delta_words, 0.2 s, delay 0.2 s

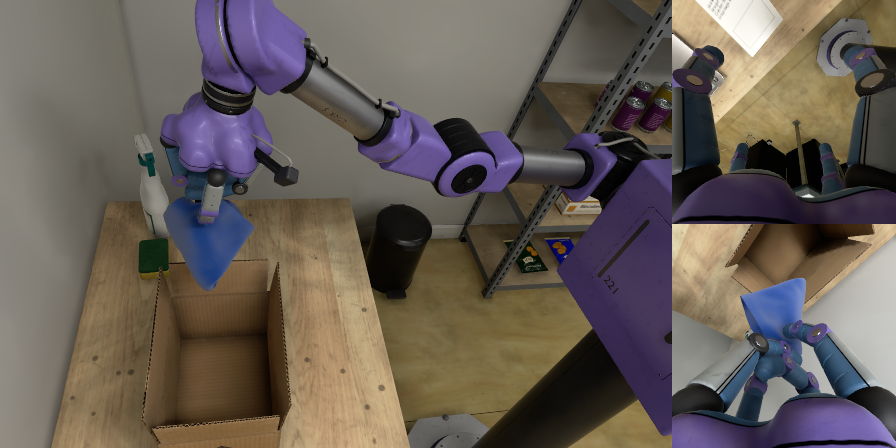R -123 505 484, -20 98 -3, -97 -21 -16, 0, tips 0 21 147, 14 -2 180, 0 -23 108, -14 2 180. L 352 642 -31, 0 100 0, -21 0 98, 195, tips 0 110 179, 110 0 179, 0 -110 179, -110 0 179. Camera 940, 10 73 68, 99 -13 0

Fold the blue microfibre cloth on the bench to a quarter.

R right 19 near 91 tipnear 1 cw 12 tipleft 4 open 1t500508491i493502496m500498503r508498496 L right 0 tipaway 0
